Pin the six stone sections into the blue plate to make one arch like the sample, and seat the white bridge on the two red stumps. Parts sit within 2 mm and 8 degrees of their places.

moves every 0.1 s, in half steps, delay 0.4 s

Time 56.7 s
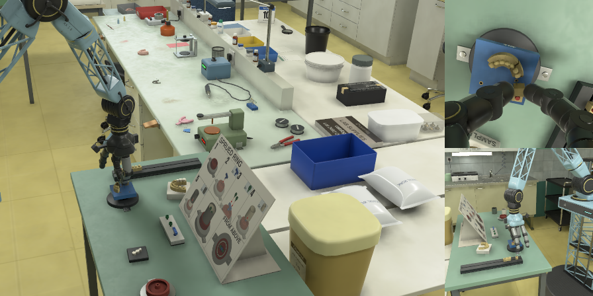C528 R417762680499600500446499584010t500482676i530606670m500515678r470606670e379594633

R500508500
R500508500
R500506500
R500506500
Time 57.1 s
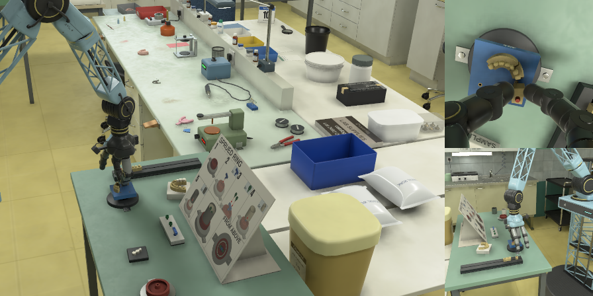C528 R417763680499600500446499584010t500482676i530606670m500515678r470606670e380595633

hold
hold
R500500500
hold
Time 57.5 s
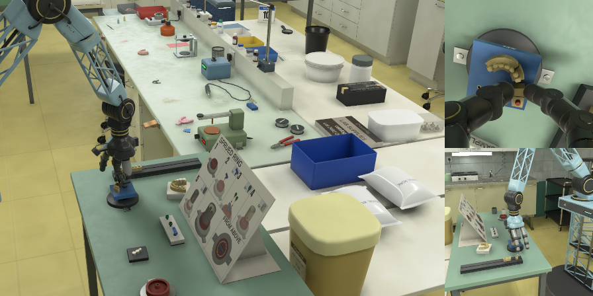C528 R417765679499600500446499584010t500482676i530606670m500515678r470606670e380596634

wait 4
Rt500502499m500496498
Rt500501500m500499500
Rt500499500m500501500
hold
Rt500499500m500501500
Rt500498500m500501500
Rt500495500m500505500
Rt500494500i500509494r500509494
Rt500496500i500513492r500513492
Ri500515490r500515490
R500492500i500510492r500510492
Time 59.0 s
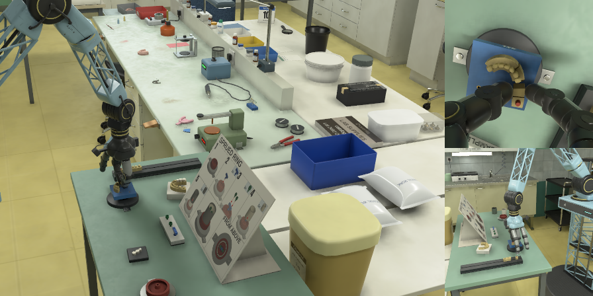C528 R417765680499600500446499584013t500481676i530606670m500517679r470606670e381596634

R500478500i500505495
R500462508500504500500t500501500i500504497r500504496
R505450526500510500500i500503497
R510454554500516500500i500505496r500505496
